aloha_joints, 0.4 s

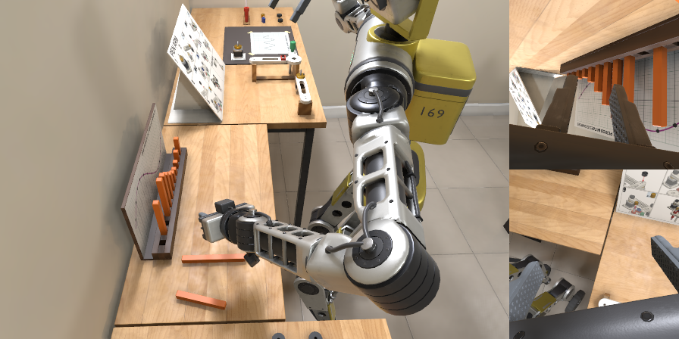R joints 40 62 12 129 -76 111 -172, 335 -279 377, 41 41 -82, 71 -70 1, 110. L joints 74 100 -116 127 -47 3 -80, 352 293 110, 65 -51 -57, 68 72 13, 34. Torso joints 443. Base. Camera 101 781 769, 21 -69 -69, -96 -29 0
[1.299, 1.743, -2.033, 2.224, -0.816, 0.047, -1.399, 0.31, 0.700, 1.083, 0.213, 2.255, -1.334, 1.938, -3.008, 1.00, 0.443, 0.000, 0.000, 0.000]

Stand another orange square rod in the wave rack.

[1.086, 1.852, -1.878, 2.221, -0.331, -0.199, -1.519, 0.31, 0.743, 1.096, 0.183, 2.240, -1.320, 1.939, -2.999, 1.00, 0.437, 0.000, 0.000, 0.000]
